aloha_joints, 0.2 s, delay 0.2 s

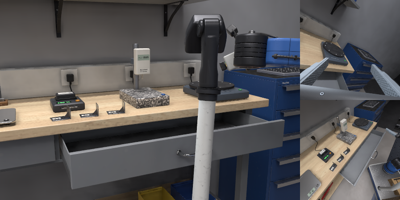R joints -103 -33 121 -82 94 -118, 492 176 1127, 98 15 -15, 20 -88 43, 128. Camera -622 91 1214, 91 36 -21, 36 -93 -1
[-1.791, -0.574, 2.106, -1.424, 1.646, -2.052, 1.00]

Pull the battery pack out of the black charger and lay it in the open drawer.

[-1.742, -0.538, 2.078, -1.383, 1.571, -2.042, 1.00]
